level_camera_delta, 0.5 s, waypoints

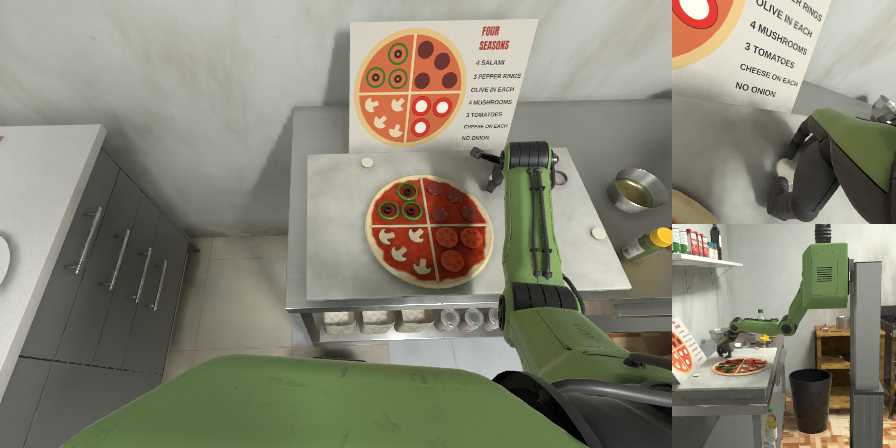R 389 668 475, 0 100 0, 57 0 82, 14, tips 17 26 107, 18 66 108, 6 44 67, -10 41 59. Camera 1623, 0 88 47, 100 0 0

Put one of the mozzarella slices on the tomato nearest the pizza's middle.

R492477491500501500497t500501499i501496499m500500501r499501500
